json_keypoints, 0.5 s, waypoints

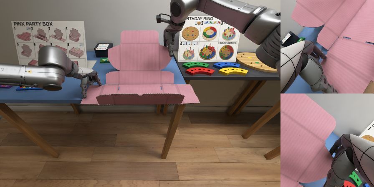R 781 -143 950, -5 -1 -100, 100 0 -5, 77, tips 6 -31 124, 17 79 124, 7 47 80, -11 43 71. L 610 240 817, 0 1 -100, -91 41 1, 64, tips 10 5 134, 16 -105 136, 6 -47 80, -11 -44 72. Base. Head 0 41. Camera 139 0 1206, 75 0 -66, 0 -100 0
{"right": {"points": [787.8, -142.3, 1069.6, 732.9, -143.1, 952.3, 829.9, -142.9, 947.1], "thumb": [6.3, -30.5, 123.6], "index": [16.8, 78.7, 123.7], "middle": [6.6, 46.9, 80.3], "ring": [-10.9, 43.3, 71.3]}, "left": {"points": [610.7, 238.7, 936.8, 571.9, 257.5, 817.1, 648.9, 223.2, 816.5], "thumb": [9.6, 4.7, 133.7], "index": [15.7, -104.8, 136.3], "middle": [6.5, -46.8, 80.1], "ring": [-10.6, -43.6, 71.5]}, "base": [0.0, 0.0, 0.000], "head": [-0.001, 0.720]}

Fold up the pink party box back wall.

{"right": {"points": [788.3, -144.0, 1069.1, 733.8, -143.7, 951.8, 829.9, -143.5, 946.7], "thumb": [5.8, -32.3, 123.0], "index": [16.6, 79.1, 123.5], "middle": [6.6, 46.9, 80.4], "ring": [-11.1, 44.0, 71.7]}, "left": {"points": [611.5, 238.4, 936.7, 570.5, 258.0, 817.4, 650.3, 222.6, 816.1], "thumb": [9.8, 4.8, 133.7], "index": [16.0, -108.1, 135.2], "middle": [6.5, -46.8, 80.0], "ring": [-10.6, -43.7, 71.8]}, "base": [0.5, 0.1, 0.000]}
